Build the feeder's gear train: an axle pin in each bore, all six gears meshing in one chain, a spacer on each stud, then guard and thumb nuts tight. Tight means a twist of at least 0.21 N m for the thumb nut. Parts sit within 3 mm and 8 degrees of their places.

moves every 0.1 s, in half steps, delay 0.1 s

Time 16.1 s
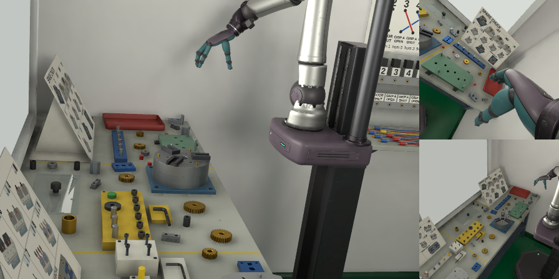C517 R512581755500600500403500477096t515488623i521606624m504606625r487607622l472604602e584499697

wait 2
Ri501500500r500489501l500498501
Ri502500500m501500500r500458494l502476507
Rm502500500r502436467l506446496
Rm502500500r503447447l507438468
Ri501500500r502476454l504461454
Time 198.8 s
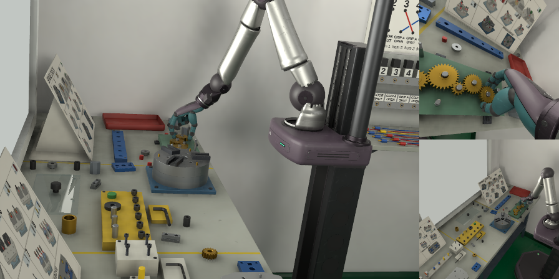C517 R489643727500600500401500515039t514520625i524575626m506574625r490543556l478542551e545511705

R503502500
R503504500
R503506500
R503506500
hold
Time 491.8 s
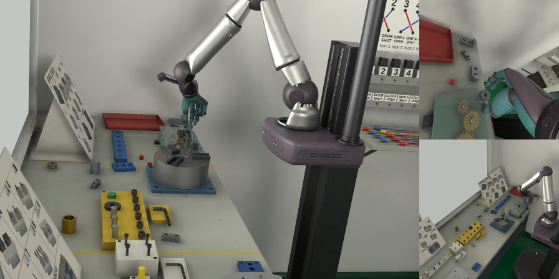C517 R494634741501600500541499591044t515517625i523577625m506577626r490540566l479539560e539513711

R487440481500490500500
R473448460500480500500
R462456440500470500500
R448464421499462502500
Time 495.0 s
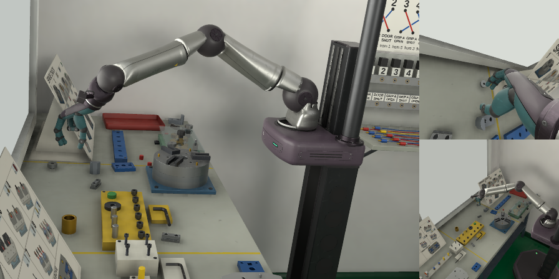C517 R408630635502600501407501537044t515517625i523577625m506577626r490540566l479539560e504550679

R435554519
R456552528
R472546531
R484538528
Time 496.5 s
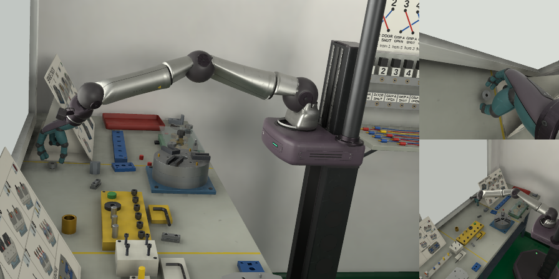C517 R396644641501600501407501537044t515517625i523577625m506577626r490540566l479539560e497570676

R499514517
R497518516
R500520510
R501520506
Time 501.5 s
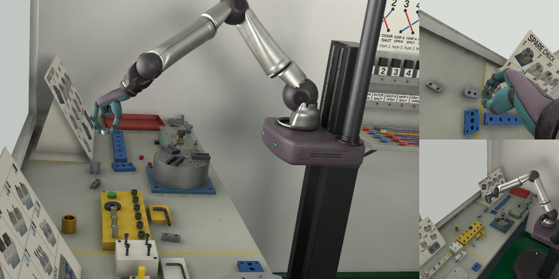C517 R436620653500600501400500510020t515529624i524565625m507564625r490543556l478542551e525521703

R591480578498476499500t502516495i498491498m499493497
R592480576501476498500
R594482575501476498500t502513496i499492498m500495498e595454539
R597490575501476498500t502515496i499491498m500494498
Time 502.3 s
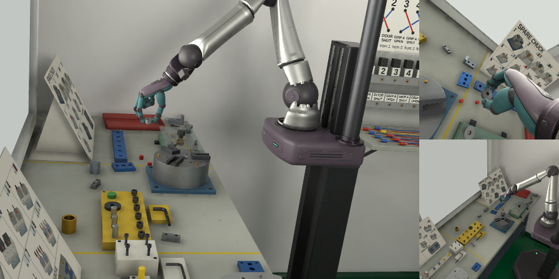C517 R464616676500600500401500485020t515529624i524566625m506564625r490543556l478542551e551508716

R597506575500476500500
R597504575500476500500
R597502575498476499500e608566649
R592502574498476499500e615596665
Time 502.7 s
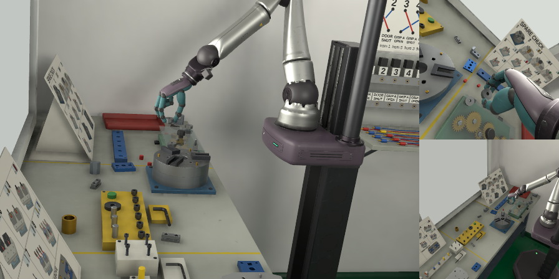C517 R480617688500600500404500472020t515529624i524566625m506564625r490543556l478542551e567509728

R586504569500478500500e616622664
R574516558500484500500e599622634
R561532545e575612601
R546542533500496500500e548588571
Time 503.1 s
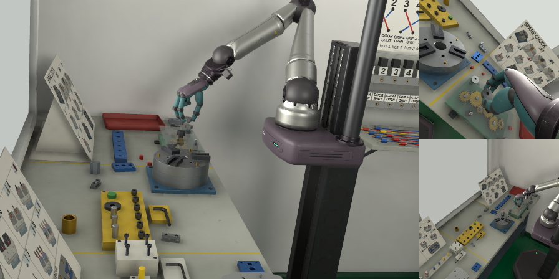C517 R496619700501600500408500460020t515529624i524566625m506564625r490543556l478542551e587529757

R533546522e527558543
R524538515t502513497i498491498m500495498
R518530510t502510498i498493498m500496499
R512518505
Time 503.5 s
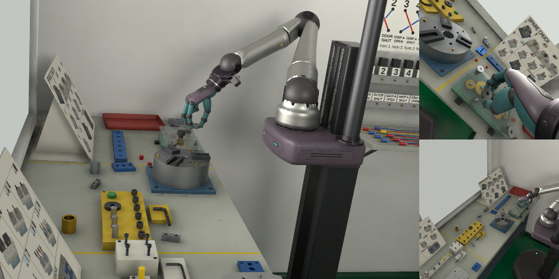C517 R501626704500600500409500459021t515529624i524566625m506564625r490543556l478542551e591537763

Rt502511497
R503504500
hold
hold
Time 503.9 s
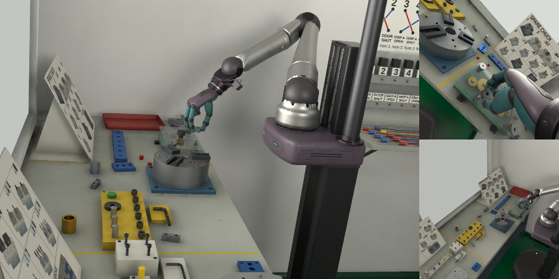C517 R502628704500600500409500459021t516528624i523566625m506563625r490543556l478542551e592537763

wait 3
R498500499
Rt500511497
hold
hold
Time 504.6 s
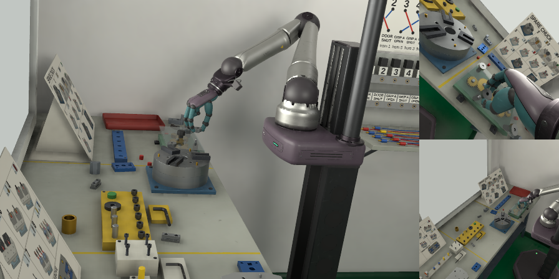C517 R502628704501600500409501459021t515529624i523566625m506564625r490543556l478542551e591537763

hold
R501502498
R500506497
R500510497
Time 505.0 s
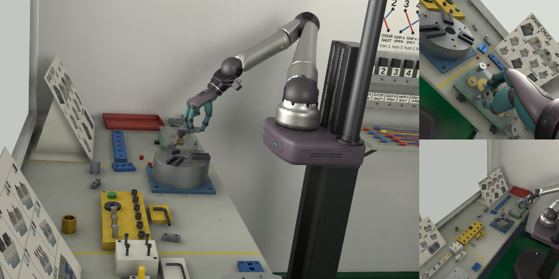C517 R502628704501600500409501459021t515529624i523566625m506564625r490543556l478542551e591537763

R498514499
R498518499
R498520499
R500520500
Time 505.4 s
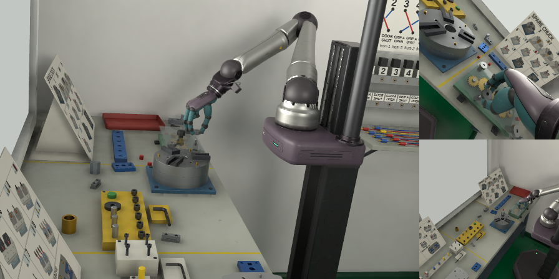C517 R501630704501600500409501459021t515529624i523566625m506564625r490543556l478542551e589537763

R501518498
R501514498
R501510498
R500506500
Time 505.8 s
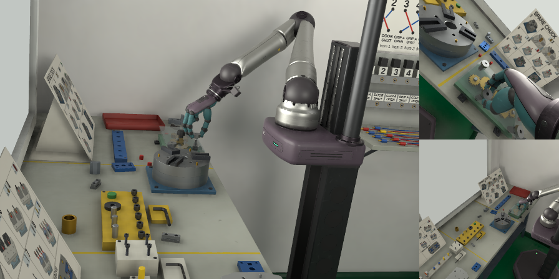C517 R501634704501600500409501459021t515529624i523566625m506564625r490543556l478542551e586537763

hold
hold
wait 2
R501502498
R501504498
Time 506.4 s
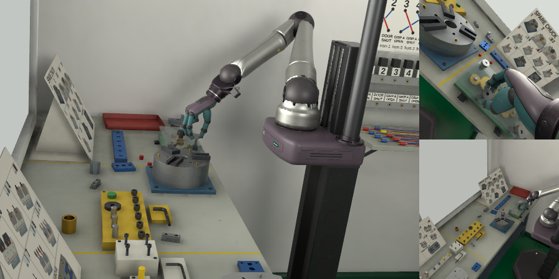C517 R501634704501600500409501459021t515529624i523566625m506564625r490543556l478542551e586537763

R501506498
hold
R500504500
R500504500
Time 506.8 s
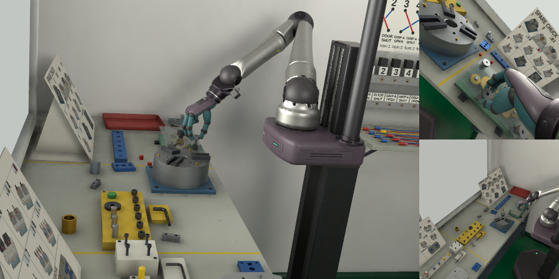C517 R501635704501600500409501459021t515528624i523566625m506564625r490543556l478542551e585537763

R500506500
R501506498
hold
hold
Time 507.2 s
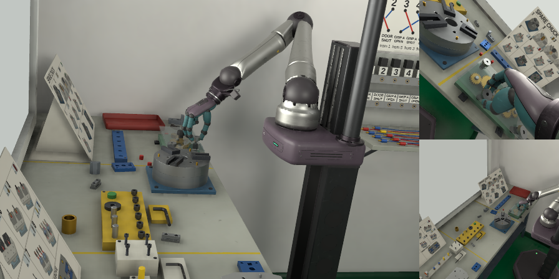C517 R501636704501600500409500459021t515528624i523565625m506563625r490543556l478542551e585537763

Rt501513497i500493498m500496498
Rt501515496i500492498
Rt502517496i499491498m500495498
Rt502517495
hold
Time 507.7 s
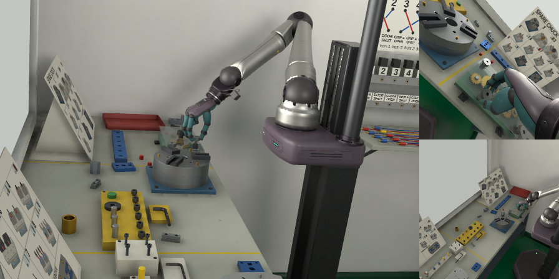C517 R501636704501600500409500459021t514528624i524565625m506563625r490543556l478542551e585537763

Ri499491497
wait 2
Rt502519495i499490497m500494498
Rt502519494
R501502498500506500500
R501502498500514500500t503519494
R501502498500524500500
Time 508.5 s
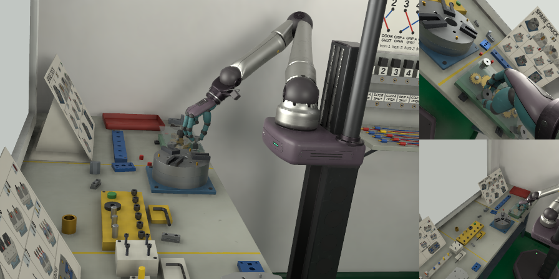C517 R501636704501600500409500459020t514529624i524565625m506563625r490543556l478542551e585537763

R501502498500532500500
R501502498500544500500
R501502498500554500500
R501502498502562501500
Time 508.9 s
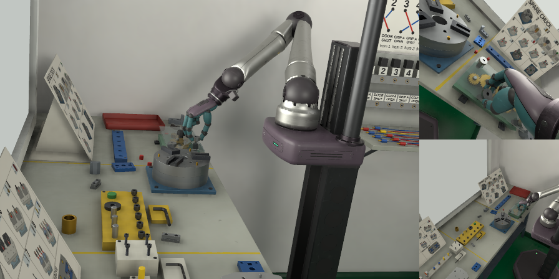C517 R502636704501600500403501474020t513529624i524565625m506563625r490543556l478542551e584537763

R501500498502566501500e443530515
R501500498502568501500t506518495i498489497m500493497e428522508
R500500497502570501500e413514498
R500500497502570501500e402504487
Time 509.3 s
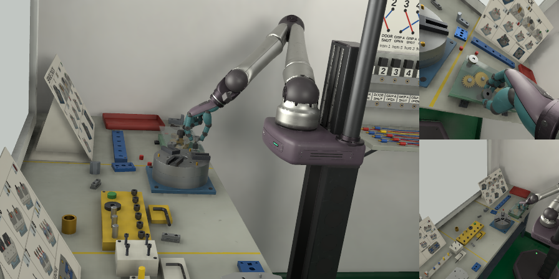C517 R502636704501600500400501509020t513529624i524565625m506563625r490543556l478542551e577542766

R500500497502570501500e397498477
R500500497500570500500e395496470
R500502497501570498500e394498465
R500502497501570498500e398500460
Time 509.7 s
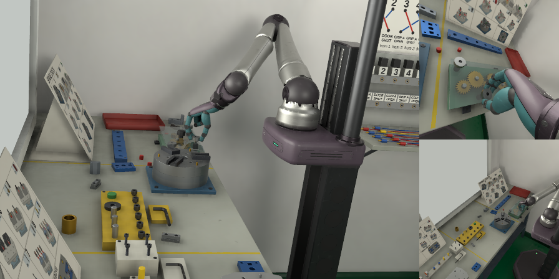C517 R502636704500600500411500546020t514529624i524565625m506563625r490543556l478542551e562542764

R500500497503570500500e404502457
R500500497503570500500e411504457
R500500497502570501500t506519494m500494498e418508458
R500500497500570500500e425510462
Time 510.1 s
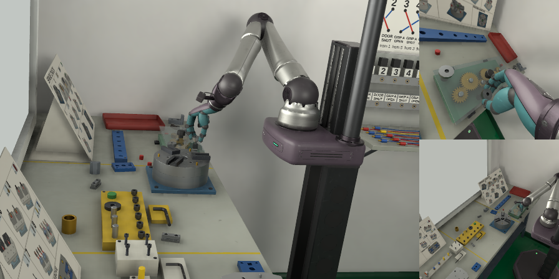C517 R502636704501600500439500579020t514529624i524565625m506563625r490543556l478542551e544542756

R500500497500570500500e434512464
R500500497501570498500e441514467
R500500497501570498500e450512466
R500500497501570498500e459492458
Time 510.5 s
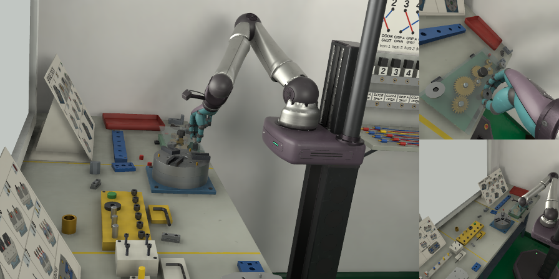C517 R502636704501600500473500596020t514529624i524565625m506563625r490543556l478542551e535544751

R498500496502570501500e468484458
R498500496502570501500e472488464
R500502497500570500500e477486465
R498502499500570500500i497488496e481480466
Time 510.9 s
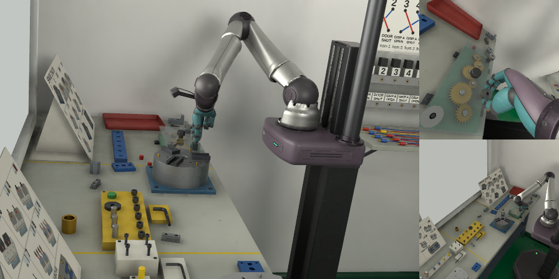C517 R502636703501600500511499599020t515529624i524565625m506563625r490543556l478542551e530542746

R498500499500570500500
R498500499500572500500
R498500499500572500500
R498502499500570500500
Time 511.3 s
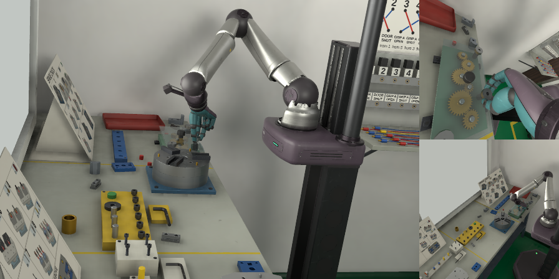C517 R502636703501600500543499590020t515529624i523566625m506563625r490543556l478542551e529540742

R498500499500570500500
R498500499500570500500
R498500499500570500500e504514514
R497500500500568500500e506514518
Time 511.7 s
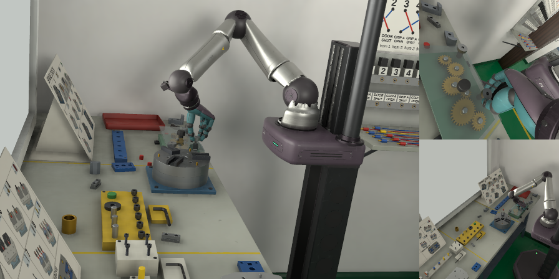C517 R502636703501600500577499563020t516529624i523566625m506563625r490543556l478542551e528541743

R499500502500566500500e510512519
R499500502500558500500e510508516
R500500500502550501500e511506515
R500500500500540500500e510504513
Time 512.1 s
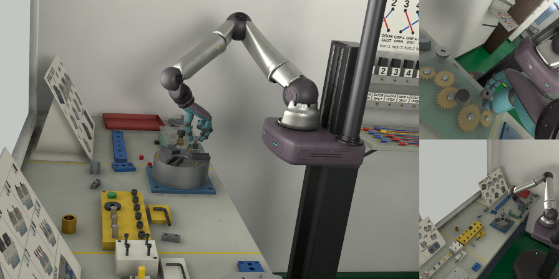C517 R501636703501600500594499533020t516529624i523566625m506563625r490543556l478542551e529543746

R500500500499530502500
R500500500499518502500
Rt503516496m500495498
Rt502518495m500494498
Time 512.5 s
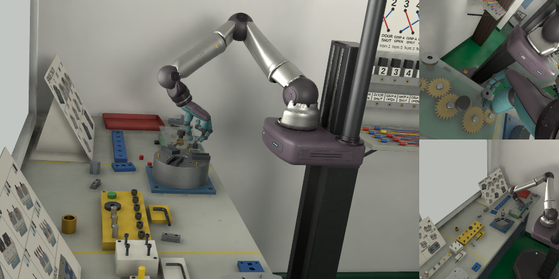C517 R501636703501600500598499518020t516529624i523566625m506563625r490543556l478542551e531543747

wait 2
Rt501509498i499493498m500497499
Rt501500500i500499500m500499500
Rt500498500i500502500m500502500
Rt500496500i500504500m500504500
Rt500490500i500509500m500511500r500499502l500499501
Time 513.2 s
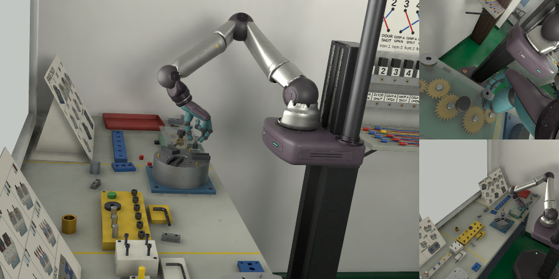C517 R501636703501600500599499517023t516528624i524568626m506564625r490543556l478542551e531543747

Ri500510500m500512500r500499504l501497503
Rt499493500i500505500m500508500l500499504
Ri500500499m500502500r500499506l501499503
Ri500498500l501499506
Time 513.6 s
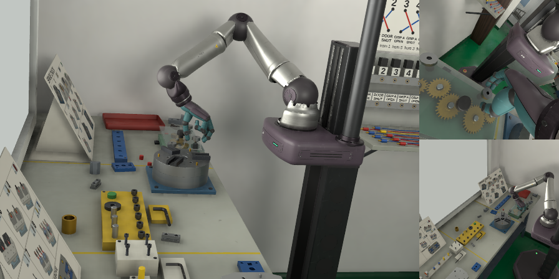C517 R501636703501600500599499517043t516519624i523577626m506576625r490542560l478540554e531543747

Rr500499505
R502500501r500499503
Rr500500502
R503500503500494500500r500500501
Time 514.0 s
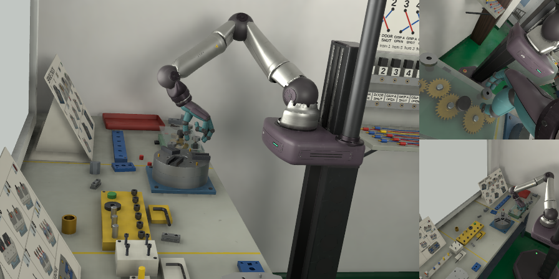C517 R501636703501600500599499517042t515518624i523575626m506576625r490540565l479539559e531543747

R502500501500484500500
R502500501500470500500
R503498500500454500500
R503498500500436500500
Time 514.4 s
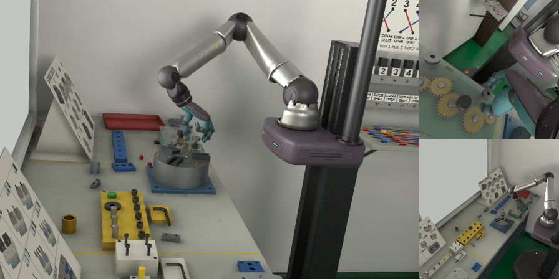C517 R501636704501600500597499524042t515518624i523575626m506575625r490540566l479539559e530543746

R504498498500418500500
R503498500500406500500e488492483
R503498500500396500500e496490486
R503498500500392500500e503486490
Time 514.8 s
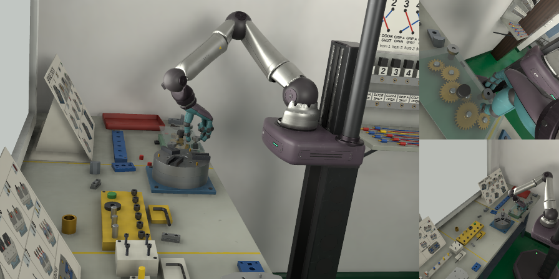C517 R501636704501600500575500566042t515518624i523575626m506575625r490540566l479539559e528541743

R503498500500390500500e512482495
R503498500500388500500e522478502
R503498500500388500500e532476511
R503498500499388502500e544476519
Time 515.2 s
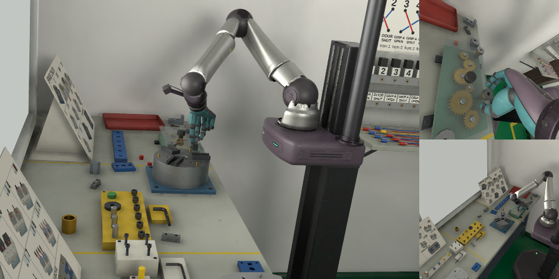C517 R501636704501600500530500595042t515518624i523575626m506575625r490540566l479539559e530539743

R503500500499388502500e557476529
R503498500500388503500e572478536
R504498501502388501500e587480546
R504498501500388500500e604484553
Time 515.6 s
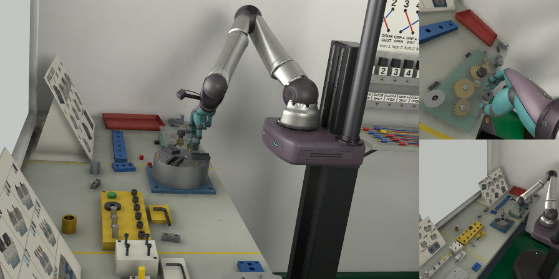C517 R501636703501600500468501595042t515518624i523575626m506575625r490540566l479539559e538535747

R504498501500388500500e623490558
R503498500499388502500e638496559
R503500500499386502500e648502553
R502498501499386502500e647500539
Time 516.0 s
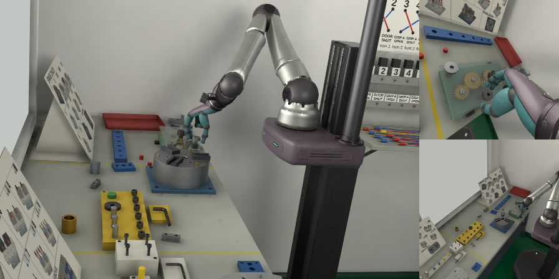C517 R501636704502600500414501551042t515518624i523575626m506575625r490540566l479539559e561533757

R502500501499386502500
R500498503499400502500
R500498503497422503500
R499496502496444502500e529456465
